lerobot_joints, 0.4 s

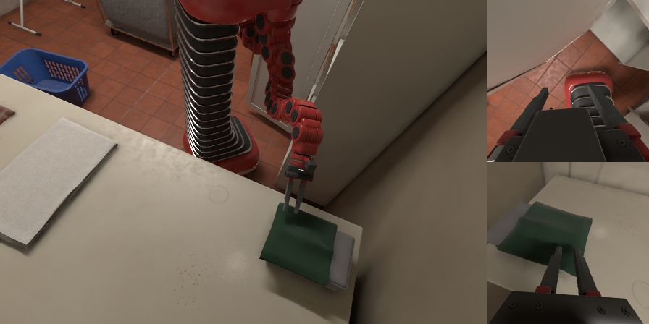R joints 87 20 16 20 7 -31 -165, -118 -848 1017, -39 -66 -64, -86 50 0, 24. L joints -7 5 -32 36 -87 -39 -50, 407 169 745, 0 0 -100, 0 -100 0, 80. Torso joints 611. Camera -451 -1032 1750, 29 45 -84, 92 -38 12
{"right_j1.pos": 86.5, "right_j2.pos": 20.0, "right_j3.pos": 16.5, "right_j4.pos": 20.0, "right_j5.pos": 6.8, "right_j6.pos": -31.2, "right_j7.pos": -164.7, "right_grip.pos": 30, "left_j1.pos": -6.6, "left_j2.pos": 4.6, "left_j3.pos": -32.4, "left_j4.pos": 36.0, "left_j5.pos": -86.8, "left_j6.pos": -39.4, "left_j7.pos": -49.8, "left_grip.pos": 100, "t1.pos": 611.4}

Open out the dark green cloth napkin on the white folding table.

{"right_j1.pos": 87.0, "right_j2.pos": 19.7, "right_j3.pos": 16.4, "right_j4.pos": 19.7, "right_j5.pos": 7.7, "right_j6.pos": -30.5, "right_j7.pos": -165.3, "right_grip.pos": 30, "left_j1.pos": -6.6, "left_j2.pos": 4.6, "left_j3.pos": -32.5, "left_j4.pos": 36.0, "left_j5.pos": -86.8, "left_j6.pos": -39.4, "left_j7.pos": -49.8, "left_grip.pos": 100, "t1.pos": 611.4}
